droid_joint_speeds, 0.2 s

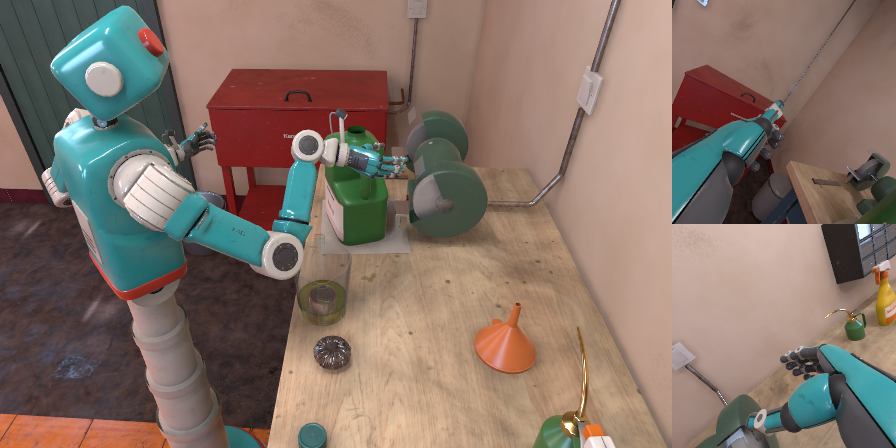R joints 40 23 -14 112 153 89 -52, 444 -251 1218, 98 -6 -18, -8 -99 -11, 55, tips 9 -2 82, 14 63 83, 3 63 83, -8 63 80, -18 62 71. L joints -26 39 17 113 138 0 -7, 337 273 1082, 77 -63 0, -63 -77 0, 0, tips 42 -63 53, 15 -53 69, 3 -56 73, -9 -52 69, -21 -45 60. Torso joints 494. Camera -166 -793 1657, 52 61 -60, 75 -66 -1

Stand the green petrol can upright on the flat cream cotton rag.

done
